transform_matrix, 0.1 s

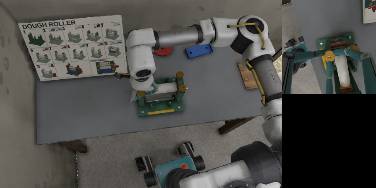R 414 109 176, 0 0 -100, 61 -79 0, 22, tips 0 -17 198, 16 9 199, -14 10 198. Base. Camera 93 207 1179, 30 -9 -95, -29 -96 0
matrix: 0.789 0.615 -0.001 0.414 0.615 -0.789 -0.004 0.109 -0.003 0.002 -1.000 0.176; gripper: 0.022; thumb: 0.000 -0.017 0.198; index: 0.016 0.009 0.199; middle: -0.014 0.010 0.198
base: 0.000 0.000 0.000

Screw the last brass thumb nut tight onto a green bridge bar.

matrix: 1.000 -0.001 0.000 0.414 -0.001 -1.000 -0.004 0.109 0.000 0.004 -1.000 0.175; gripper: 0.027; thumb: 0.000 0.011 0.187; index: -0.022 -0.012 0.179; middle: 0.021 -0.012 0.179
